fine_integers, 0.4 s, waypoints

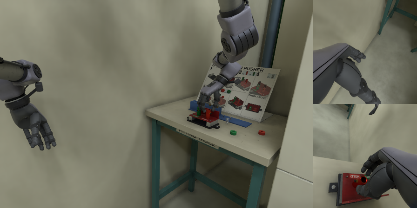R 362 -436 943, 0 1 -100, -5 100 0, 33, tips 15 23 124, 23 70 125, 5 70 125, -11 40 66, -27 37 60. L 129 230 934, -52 -32 -79, -84 1 54, 96, tips 15 12 123, 26 -105 124, 5 -106 125, -16 -106 122, -40 -102 103. Base. Camera -488 -38 1253, 94 -15 -30, -16 -99 1
36162,-43647,94297,-830,31383,79,3259,1451,2285,12421,2259,7046,12509,500,7042,12543,-1131,4000,6553,-2698,3729,5951,12852,22990,93400,18401,-16924,-2282,9600,1502,1197,12309,2592,-10543,12443,500,-10620,12530,-1612,-10634,12168,-3972,-10203,10318,0,0,0

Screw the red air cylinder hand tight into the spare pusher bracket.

36042,-43882,93250,-827,31486,-56,2916,1543,2623,12420,2271,6868,12510,500,6713,12545,-1139,3999,6563,-2721,3723,5960,12880,22997,93404,18400,-16926,-2279,9600,1500,1196,12309,2592,-10541,12444,500,-10618,12530,-1612,-10633,12168,-3972,-10202,10319,7,-8,1
